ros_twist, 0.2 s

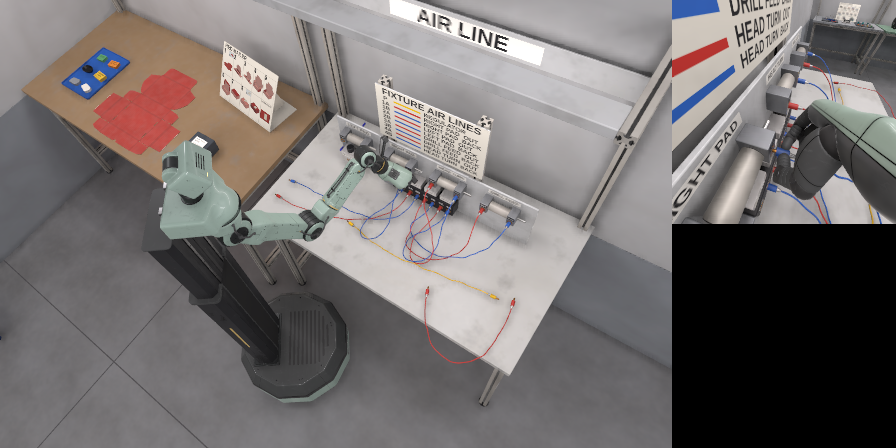R 667 383 185, 20 43 -88, 76 -64 -14, 0, tips 22 41 129, 25 66 132, 8 54 75, -13 52 67. Base. Camera 609 -826 1925, -12 50 -86, 99 -2 -15

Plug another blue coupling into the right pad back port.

twist: {linear: {x: 0.009, y: 0.010, z: -0.003}, angular: {x: 0.00, y: 0.00, z: 0.00}}
gripper: {position: 0.000}
thumb: {thumb_x: 0.000, thumb_y: 0.000, thumb_z: 0.000}
index: {index_x: 0.000, index_y: 0.000, index_z: 0.000}
middle: {middle_x: 0.000, middle_y: 0.000, middle_z: 0.000}
ring: {ring_x: 0.000, ring_y: 0.000, ring_z: 0.000}
cmd_vel: {linear: {x: -0.002, y: 0.000}, angular: {z: 0.00}}
